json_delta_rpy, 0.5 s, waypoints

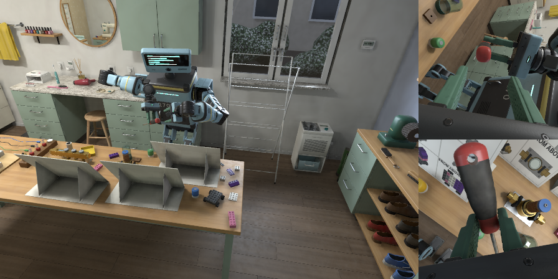R 437 -4 296, 48 21 -85, 77 -56 30, 26. L 498 131 386, -37 -78 -50, -51 -28 81, 56. Base. Camera 1782 683 1057, -84 -18 -52, -23 97 3

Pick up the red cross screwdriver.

{"right": {"position": {"x": 0.3, "y": -0.5, "z": 0.1}, "grip": 0.00}, "left": {"position": {"x": 0.3, "y": -0.6, "z": -0.2}}, "base": {"forward": 34.2, "left": -71.6, "turn_left": 0.1}}
